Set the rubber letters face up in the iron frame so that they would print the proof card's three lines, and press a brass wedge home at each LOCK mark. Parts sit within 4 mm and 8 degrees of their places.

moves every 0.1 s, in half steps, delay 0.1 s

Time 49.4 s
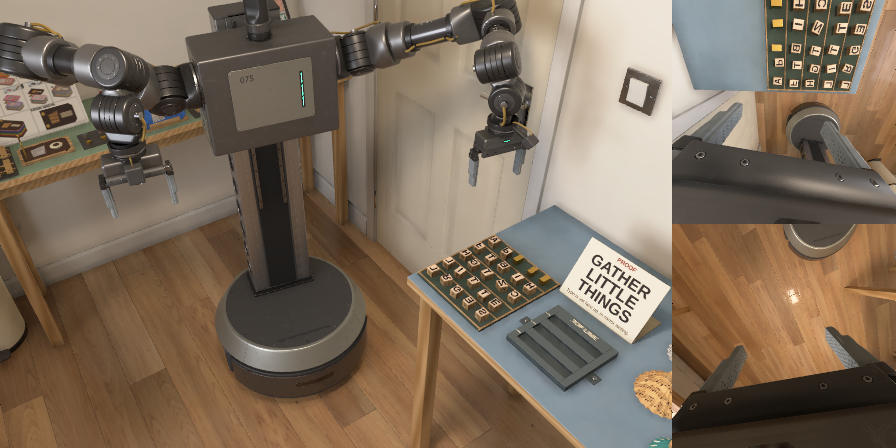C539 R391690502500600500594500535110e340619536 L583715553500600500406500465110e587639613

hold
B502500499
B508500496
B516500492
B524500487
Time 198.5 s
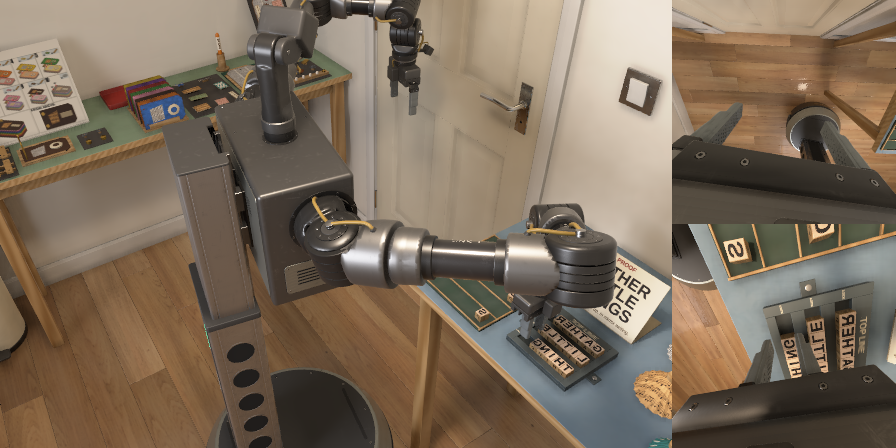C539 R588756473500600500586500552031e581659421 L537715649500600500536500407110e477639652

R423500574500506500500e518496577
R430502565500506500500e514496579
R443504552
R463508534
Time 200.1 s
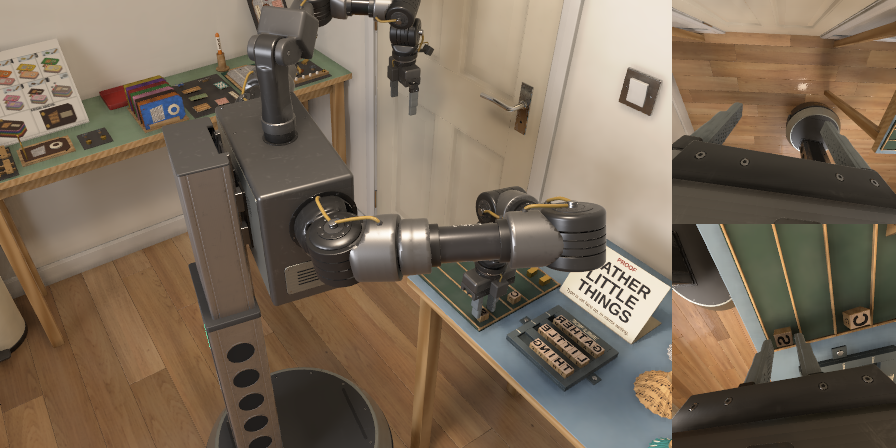C539 R570764490500600499588500548031e586666440 L537715649500600500536500407110e477640652

R500508500
hold
hold
hold
R500500500500500500469
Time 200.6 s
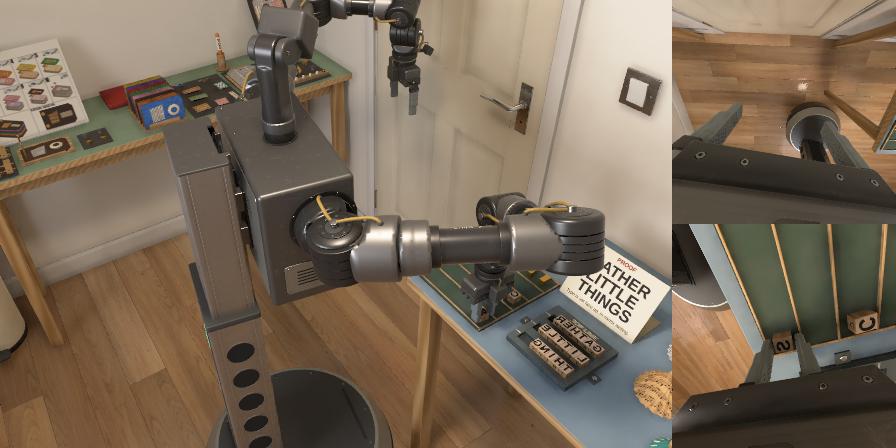C539 R570766490500600500588500548031e586667440 L537715649500600500536500407110e477640652

hold
hold
hold
R498498500
R500494500
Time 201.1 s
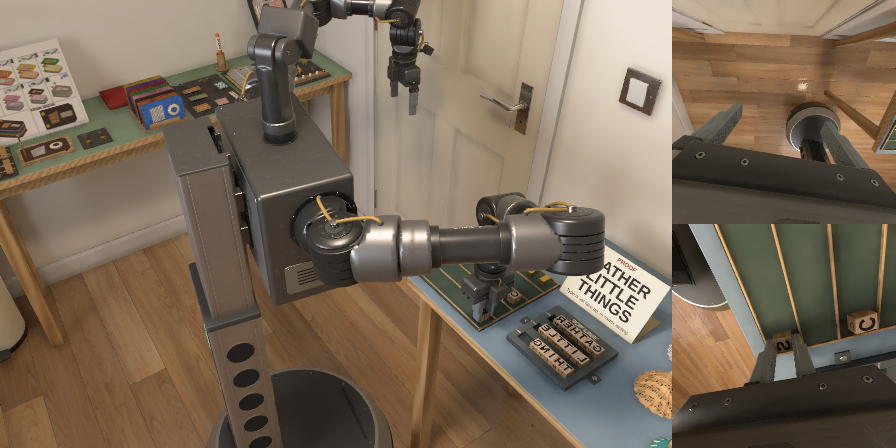C539 R570766490500600500588500548023e586667440 L537715649500600500536500407110e477640652

R500482500
R500464500
R502454498502508500500
R504454496500520500500
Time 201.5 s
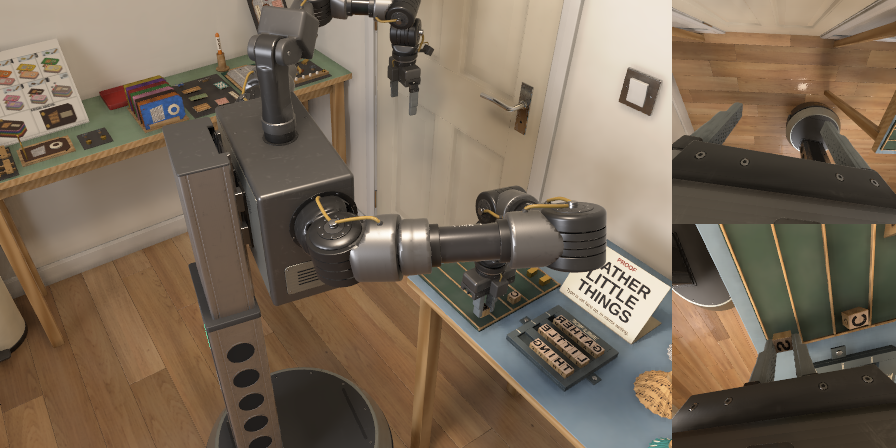C539 R570760490500600500589500546023e585662439 L537715649500600500536500407110e477640652

R511468489500546500500e494472482
R518484484500576500500e496486476
R524496479500598502500e495498472
R526502477500608500500
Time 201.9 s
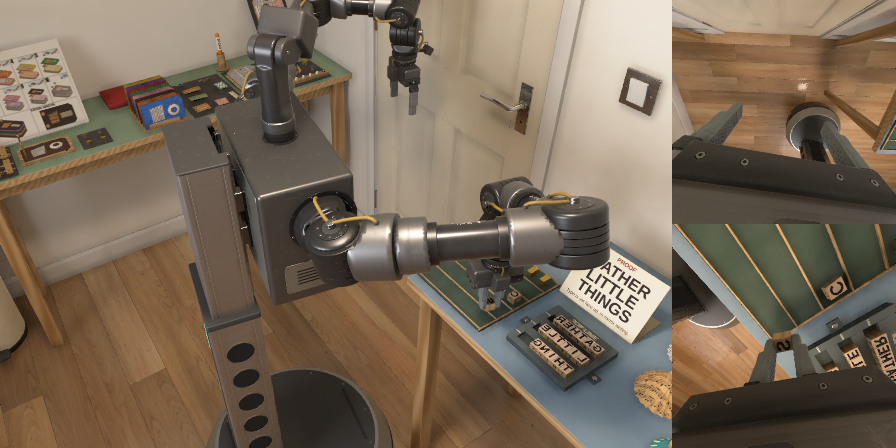C539 R573756487500600500600500499023e584659434 L537715649500600500536500407110e477640652

R528500475500612498500
R528500475500616498500
R528500477500616500500
R528500477500614500500e495504472
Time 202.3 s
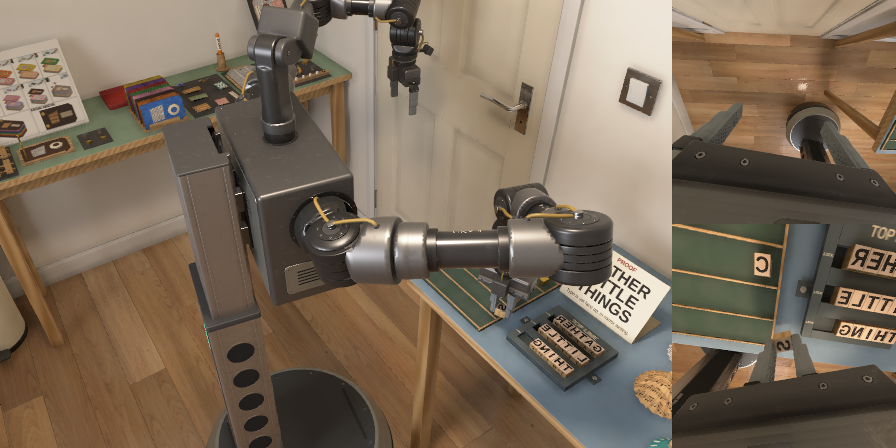C539 R579756482500600500568500426023e583661428 L537715649500600500536500407110e477640652

R528500475500614500500e493500475
R528500475500614498500
R528500475500616500500
R528500477500616500500
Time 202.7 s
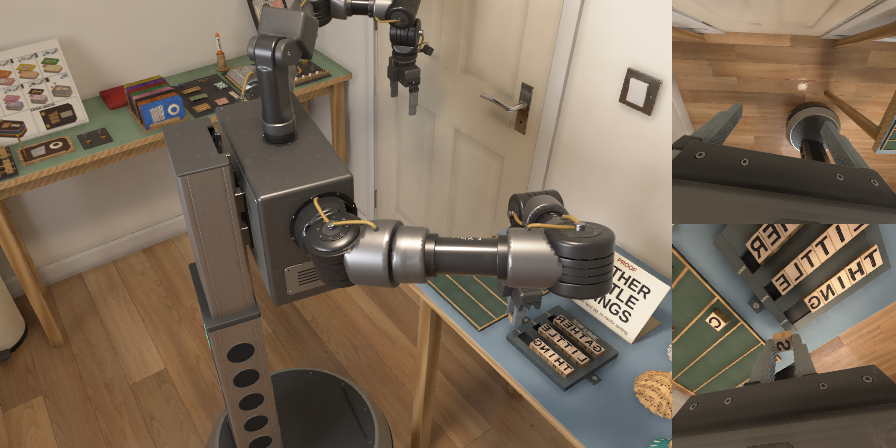C539 R585756477500600500492500400023e582662422 L537715649500600500536500407110e477640652

R528500477500612500500e494504481
R528500477500610498500
R522498482500592498500
R515500486500564500500e497490492
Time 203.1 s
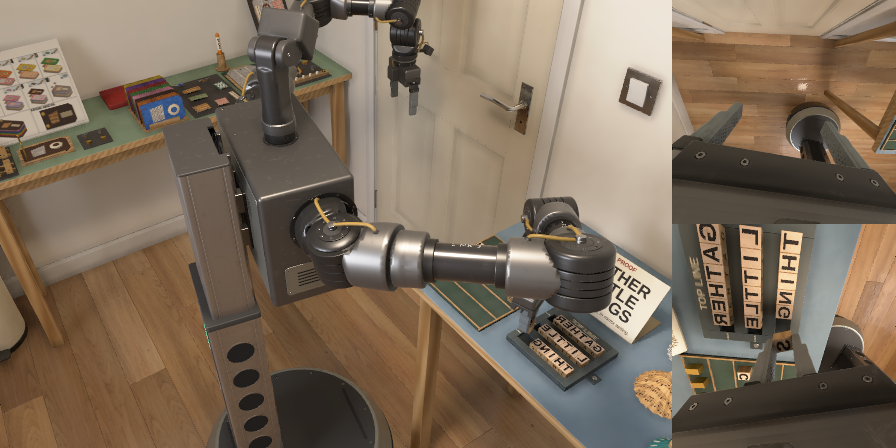C539 R590756473500600500426500433023e581664418 L537715649500600500536500407110e477640652

R507502491500536500500e498482502
R504506498500516500500
R500510500
R500510500
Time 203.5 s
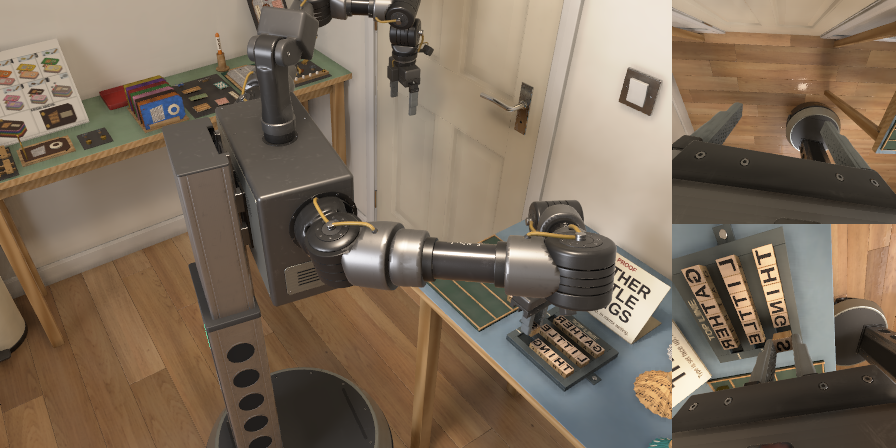C539 R591757472500600500415500447023e581662418 L537715649500600500536500407110e477640652

R500508500
hold
hold
hold
R500508498
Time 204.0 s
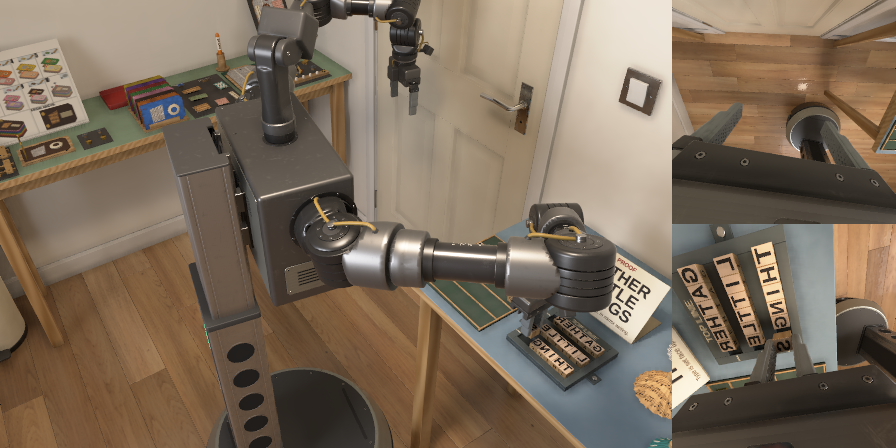C539 R591758472500600500415500447023e581663418 L537715649500600500536500407110e477640652

R500518498
R500526498
R500526500
R500522500
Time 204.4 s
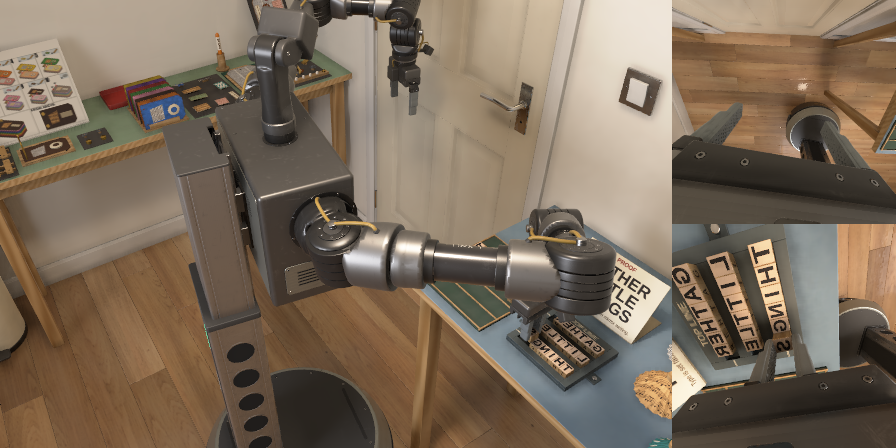C539 R591763471500600500415500447023e581666418 L537715649500600500536500407110e477640652

R500516500
R502512498
R502508496
hold
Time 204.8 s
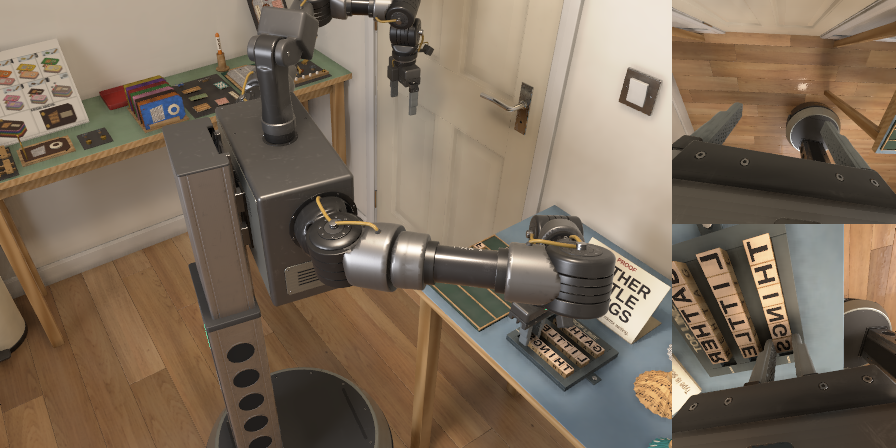C539 R592765471500600500416500446023e581668419 L537715649500600500536500407110e477640652

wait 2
R500500498500502500514
R500500498500502500508
R502502500500500500500
hold
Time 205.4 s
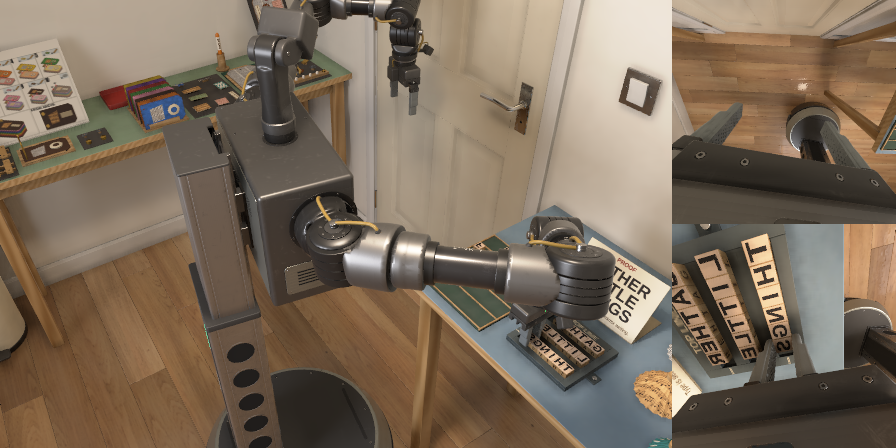C539 R592765471500600500415500447031e581668418 L537715649500600500536500407110e477640652

R500498500
R498494500
R498482500
R500464502
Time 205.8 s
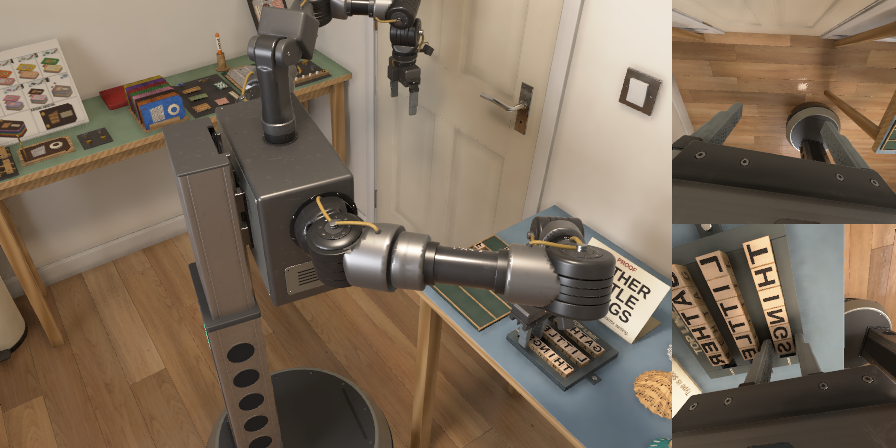C539 R592765471500600500415500447031e581667418 L537715649500600500536500407110e477640652

R501456514
R504458536
R509472567e515474565
R514486599
